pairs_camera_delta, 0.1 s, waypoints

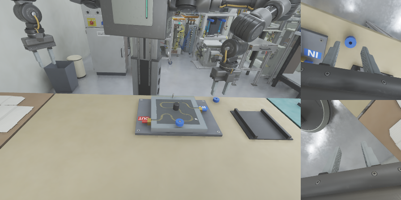R -498 -180 710, -2 82 57, -58 45 -67, 45. L 325 -36 697, -2 82 57, 99 -5 11, 47. Base. Camera 1265, 2 -82 -57

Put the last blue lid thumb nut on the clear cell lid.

R: position x=+0 y=+0 z=+0 rotation rx=+0.1 ry=+0.0 rz=+0.0 | L: position x=-2 y=+10 z=+6 rotation rx=+0.0 ry=+0.1 rz=+0.2 | base forward=+0 left=+0 turn_left=+0.0
